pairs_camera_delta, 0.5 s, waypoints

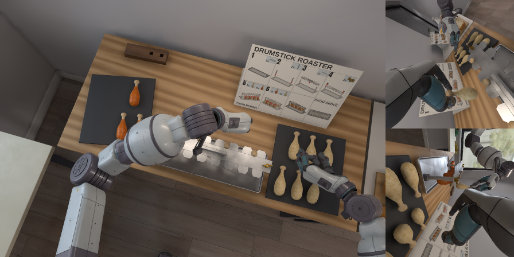R 440 97 1058, 14 -63 76, -98 -19 3, 34, tips 21 21 153, 22 95 155, 9 55 92. L 143 -35 1006, 5 -22 98, -99 -10 3, 8, tips 22 -38 153, 24 -77 155, 9 -55 80. Base. Camera 1216, 0 -28 -96

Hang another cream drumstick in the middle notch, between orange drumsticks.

R: position x=+118 y=+21 z=+77 rotation rx=-26.4 ry=-3.2 rz=+4.2 grip=-2 thumb thumb_x=+0 thumb_y=+1 thumb_z=+0 index index_x=+0 index_y=-1 index_z=-1 middle middle_x=+0 middle_y=-1 middle_z=-1 | L: position x=-150 y=+11 z=+75 rotation rx=+7.8 ry=-3.0 rz=-9.1 grip=-8 thumb thumb_x=+1 thumb_y=-12 thumb_z=-3 index index_x=+2 index_y=+12 index_z=-3 middle middle_x=+0 middle_y=+0 middle_z=+0 | base forward=+0 left=+0 turn_left=+0.0
